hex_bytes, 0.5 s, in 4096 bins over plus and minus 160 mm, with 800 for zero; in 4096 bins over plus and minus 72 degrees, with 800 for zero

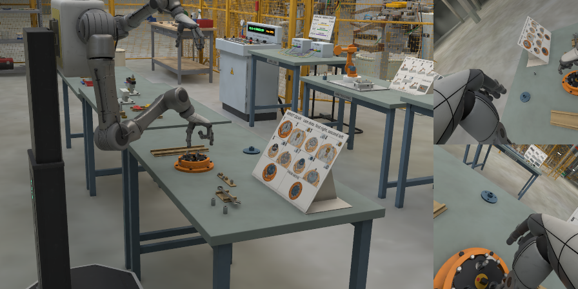R -58 641 2214, -2 100 5, 94 0 34, 55, tips 11 2 134, 16 100 135, 7 47 80, -11 44 71. L -129 277 2575, 0 100 0, -89 0 46, 104, tips 9 10 133, 25 -112 135, 6 -113 135, -11 -113 131. Base. Camera 743, 0 28 96, 100 -2 0

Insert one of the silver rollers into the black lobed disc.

6F4BF47B07F67EA7E4BDB8278D080080171F8008008008008008008007FF7FA801800800800000800800800800800800800800800800800800800800800
